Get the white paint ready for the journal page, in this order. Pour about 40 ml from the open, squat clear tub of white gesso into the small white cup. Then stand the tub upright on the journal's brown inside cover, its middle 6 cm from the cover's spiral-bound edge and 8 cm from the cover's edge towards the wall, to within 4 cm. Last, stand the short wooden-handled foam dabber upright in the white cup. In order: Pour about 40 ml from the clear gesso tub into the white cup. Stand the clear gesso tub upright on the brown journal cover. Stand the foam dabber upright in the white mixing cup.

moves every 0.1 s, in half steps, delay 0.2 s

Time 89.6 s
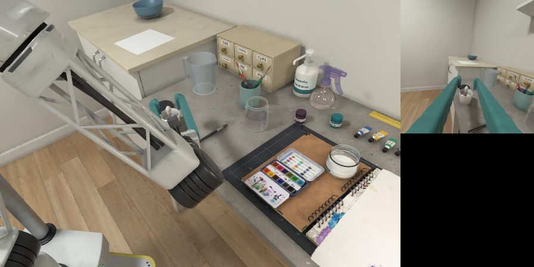C541 R454624435475521595597501525058e401500331

R509462465
R509468469
R506472474
R504478483
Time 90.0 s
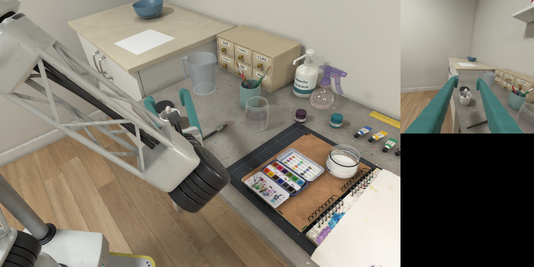C541 R457615427475521594597501525080e395498328

R504486489
hold
R500498498
hold
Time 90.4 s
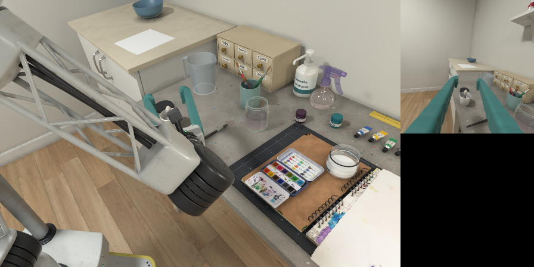C541 R458610423475521594597501526080e393497326

hold
hold
R500500500
hold
